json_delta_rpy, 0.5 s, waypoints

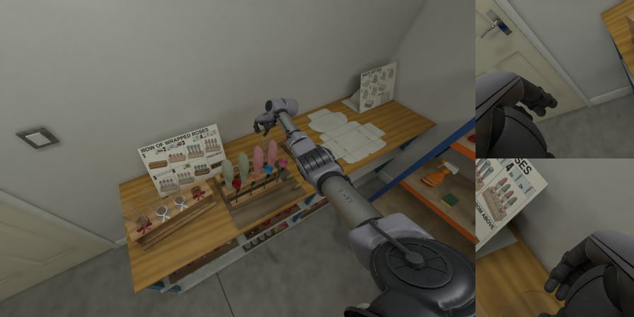R 580 -653 275, -3 -1 -100, 100 0 -3, 22, tips 15 28 124, 22 65 125, 5 66 125, -11 40 66, -27 37 59. L 476 359 253, 0 0 -100, -100 0 0, 96, tips 15 12 123, 26 -105 124, 5 -106 125, -16 -106 122, -40 -102 103. Base. Head -48 52. Camera 210 -56 944, 41 -46 -79, -74 -67 0

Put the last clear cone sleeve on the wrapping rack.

{"right": {"position": {"x": 0.4, "y": 0.1, "z": -5.4}, "rotation": {"roll": -0.1, "pitch": -0.1, "yaw": 0.0}, "grip": 0.19, "thumb": {"thumb_x": 0.0, "thumb_y": 3.0, "thumb_z": 0.0}, "index": {"index_x": 0.0, "index_y": -3.0, "index_z": 0.0}, "middle": {"middle_x": 0.0, "middle_y": -4.0, "middle_z": 0.0}, "ring": {"ring_x": -0.2, "ring_y": -0.2, "ring_z": -0.7}, "little": {"little_x": -0.3, "little_y": 0.3, "little_z": -0.5}}, "left": {"position": {"x": -0.2, "y": -0.1, "z": -0.1}}, "base": {"forward": 0.0, "left": 0.1, "turn_left": 0.0}}
